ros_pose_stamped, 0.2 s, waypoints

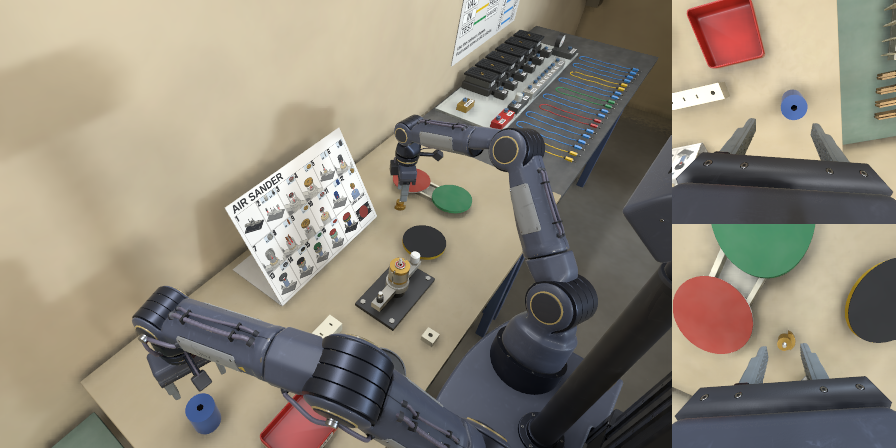R 579 -404 62, 0 0 -100, -65 76 0, 46. L 529 390 168, 0 -1 -100, 30 95 -1, 79. Base. Camera 89 508 969, 44 -54 -72, -77 -63 -1
right_pose: {position: {x: 0.5792, y: -0.4037, z: 0.0622}, orientation: {x: 0.345, y: -0.939, z: 0.002, w: 0.000}}
right_gripper: {position: 0.0462}
left_pose: {position: {x: 0.5286, y: 0.3899, z: 0.1684}, orientation: {x: 0.153, y: 0.988, z: -0.003, w: 0.000}}
left_gripper: {position: 0.0791}
base: {forward: 0.0000, left: 0.0000, turn_left: 0.000}

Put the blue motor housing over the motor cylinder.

right_pose: {position: {x: 0.5791, y: -0.4037, z: 0.0622}, orientation: {x: 0.345, y: -0.939, z: 0.001, w: 0.000}}
left_pose: {position: {x: 0.5334, y: 0.4111, z: 0.1376}, orientation: {x: 0.150, y: 0.989, z: 0.000, w: 0.002}}
